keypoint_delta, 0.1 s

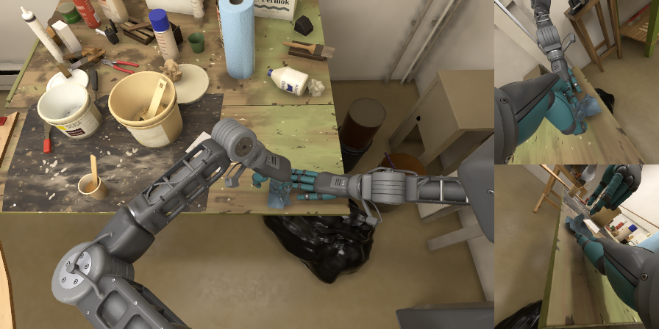R 177 821 315, -17 97 15, -92 -21 32, 30, tips 55 104 74, 27 144 97, 5 154 101, -17 143 100. L 36 710 301, -11 99 2, -99 -11 5, 30, tips 15 -16 124, 15 -77 125, 7 -44 75, -10 -40 66. Base. Camera 1587, -3 89 46, 100 4 0

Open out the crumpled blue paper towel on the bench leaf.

R499516499506496497532509488t500500500i503487513m500480518r499500499 L498517492505501498496499498t500500500i500500500m500500499r500500500 B500500500
